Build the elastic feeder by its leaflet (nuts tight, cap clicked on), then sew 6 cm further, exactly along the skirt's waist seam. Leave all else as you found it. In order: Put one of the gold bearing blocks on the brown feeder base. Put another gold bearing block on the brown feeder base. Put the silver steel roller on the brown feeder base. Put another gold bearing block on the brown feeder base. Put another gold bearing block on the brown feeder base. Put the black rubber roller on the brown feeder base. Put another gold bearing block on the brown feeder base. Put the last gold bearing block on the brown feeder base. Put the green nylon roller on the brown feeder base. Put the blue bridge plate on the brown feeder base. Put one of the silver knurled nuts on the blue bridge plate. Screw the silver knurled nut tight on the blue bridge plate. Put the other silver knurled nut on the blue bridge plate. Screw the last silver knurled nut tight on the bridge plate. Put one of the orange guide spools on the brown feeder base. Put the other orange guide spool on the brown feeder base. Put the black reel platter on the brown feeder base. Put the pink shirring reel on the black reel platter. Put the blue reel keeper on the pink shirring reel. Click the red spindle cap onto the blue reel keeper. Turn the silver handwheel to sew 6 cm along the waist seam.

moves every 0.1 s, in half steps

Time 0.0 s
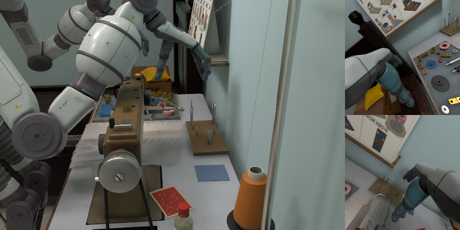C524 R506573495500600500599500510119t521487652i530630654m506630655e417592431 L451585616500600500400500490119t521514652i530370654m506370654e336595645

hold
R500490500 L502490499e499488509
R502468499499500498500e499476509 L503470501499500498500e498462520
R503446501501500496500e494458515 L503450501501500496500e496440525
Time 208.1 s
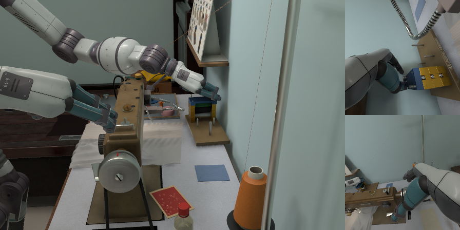C524 R454557385514571569598500480119t521486652i530630654m506630655e329581382 L536605529574557535451511586016t520467653i524416655m509446593e391572598

hold
hold
Lt501501501
L503500501500498500500t501500501
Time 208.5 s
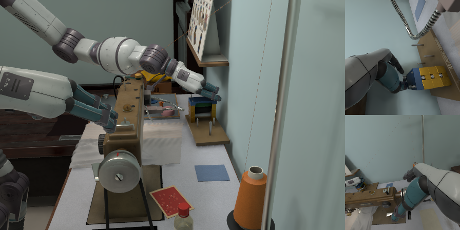C524 R454557385514571569598500480119t521486652i530630654m506630655e329581382 L536605529574557535451510586015t520467653i524416655m509445593e391572598

Lt501496500i499504500
Lt501495500
Lt501495500i499505500
Lt500495500i499506500
Lt500494500i499507500
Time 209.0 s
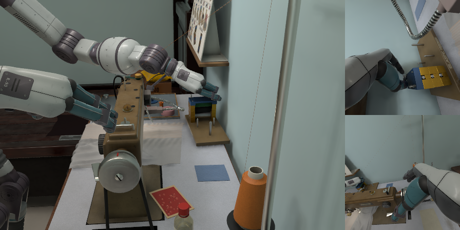C524 R454557385514571569598500480119t521486652i530630654m506630655e329581382 L535604529574557536450510586013t521465654i524416656m509447591e390572597

Lt500493499i499509499
Lt501492499i500511499
Lt500495499i500511499
Lt501493498i501506498
Lt502486496i502511496m500500497
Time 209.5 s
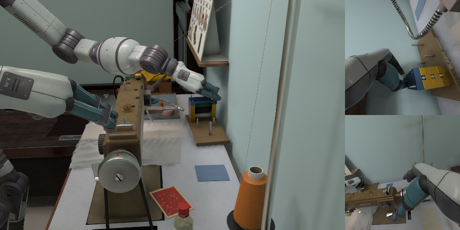C524 R454557385514571569598500480119t521486652i530630654m506630655e329581382 L536604529574557536450510586009t521464654i523423656m508446593e391572597

Lt503480494i503516494m500501496
Lt503480494i503517494m500500496
Lt502483495i502515495m501500496
Lm501500496
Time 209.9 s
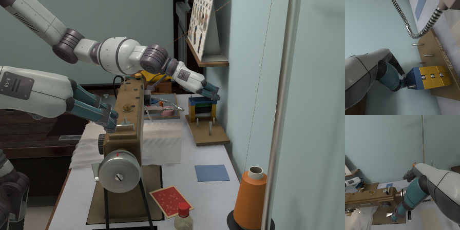C524 R454557385514571569598500480119t521486652i530630654m506630655e329581382 L536605529574557536450510586005t521461653i524425654m508446588e391572597

Lm500500496
Lm500500496
hold
Lm500500496
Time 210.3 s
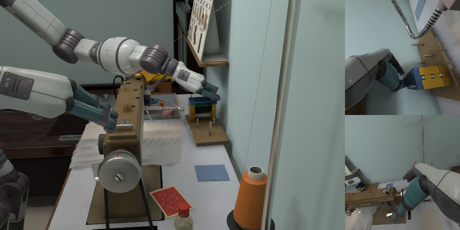C524 R454557385514571569598500480119t521486652i530630654m506630655e329581382 L536605529574557536450511586007t520462653i524424655m509445583e391572597

hold
hold
L498500501t504481495m500499498
hold
hold
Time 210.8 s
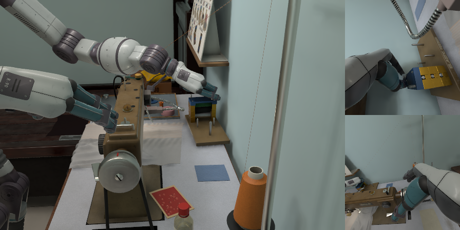C524 R454557385514571569598500480119t521486652i530630654m506630655e329581382 L536605529574557536450511586008t520462654i523423655m509444579e391572597

L498500501501516502500
L499500503501530502500
L499500504500534500500
L497500505498536501500
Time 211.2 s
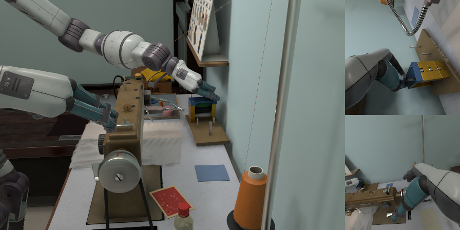C524 R454557385514571569598500480119t521486652i530630654m506630655e329581382 L536605529580556521469509594006t521461653i524425655m509444578e394563608

L499500503498536501500
L499500503499536503500
L498500501497530503500
L501500504497522503500t502481494i502511496
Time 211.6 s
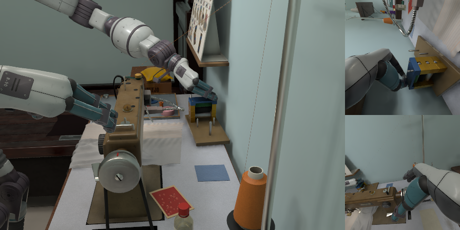C524 R454557385514571569598500480119t521486652i530630654m506630655e329581382 L535604529583556502491510599004t521461653i524428654m509444579e405540621

L502502499499520503500
L503502501499520503500t502484496i502511497
L503500503499522503500t502483495i502512496
L504500505501524502500i502513495
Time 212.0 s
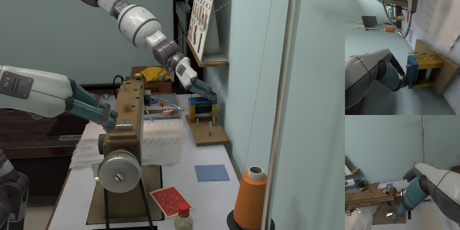C524 R454557385514571569598500480119t521486652i530630654m506630655e329581382 L535605529582556490505510599004t522460653i524427654m509444579e417517621

L503500503501520502500i502514495
L503500501
L502500499501504502500t501485496i503517495
Lt501485496i502516495
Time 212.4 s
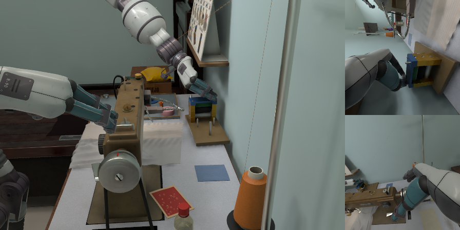C524 R454557385514571569598500480119t521486652i530630654m506630655e329581382 L535605530581557484512510599003t522459653i524425655m509444578e423507618

L501500497t500490498i501511497
Lt501488497i502512496
Lt501485495i502514495
Lt501487496i502512496
Lt501490497i502510497
Lt500496499i501504499
Lt500499500i500501500
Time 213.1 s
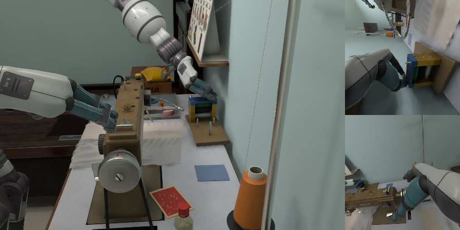C524 R454557385514571569598500480119t521486652i530630654m506630655e329581382 L535605530581557485512510599007t522461653i524423655m509444578e423507618

Lt500499500i500501500
Lt500501500i500499500m500500501
hold
Lt500503500i499497500m500501503
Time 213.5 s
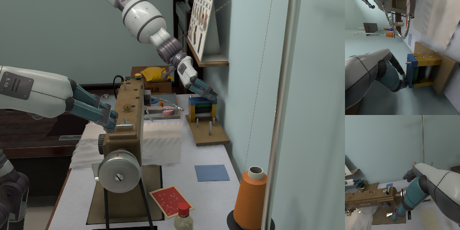C524 R454557385514571569598500480119t521486652i530630654m506630655e329581382 L535604530581557484512510599009t522463653i524422655m509444579e423507618

Lt500506500i499493499m500501506
L502502499m500502506
Lm499501509
Lt500502500m499500507
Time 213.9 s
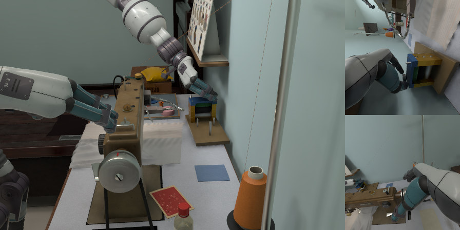C524 R454557385514571569598500480119t521486652i530630654m506630655e329581382 L535605529581557484512510599016t521467653i524415654m509447589e423507617

Lm499499505
L499498503
L491488505m500499502
L480476509
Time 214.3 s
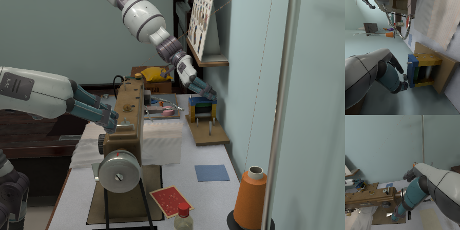C524 R454558385514571569598500480119t521486652i530630654m506630655e329581382 L534603530581557484512510599018t521468653i523415654m508446592e422506619

L453470518m500500501
L425474529
L413484537499496503500
L416490538499492504500
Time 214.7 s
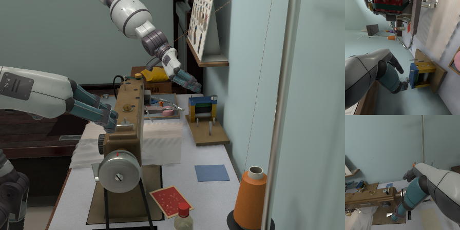C524 R454557385514571569598500480119t521486652i530630654m506630655e329581382 L518598537580558487509510599018t521468653i523415654m508446593e410507634

L422496532500490506500
L437500525500488506500
L451504523500486506500
L458506525502486506500
